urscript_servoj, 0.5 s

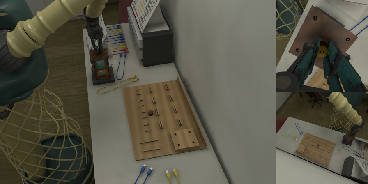R joints 120 1 52 120 -75 -45 3, 493 147 1065, 0 0 -100, 99 17 0, 19. Torso joints 837. Base. Camera 367 -1327 2068, 17 70 -70, 96 -29 -5
servoj([2.0995, 0.0122, 0.9122, 2.0860, -1.3168, -0.7940, 0.0466])
rq_move(213)
set_torso([0.837])
set_base([0.000, 0.000, 0.0000])

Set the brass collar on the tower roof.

servoj([2.0882, 0.0015, 0.8942, 2.0811, -1.3328, -0.7776, 0.0551])
rq_move(255)
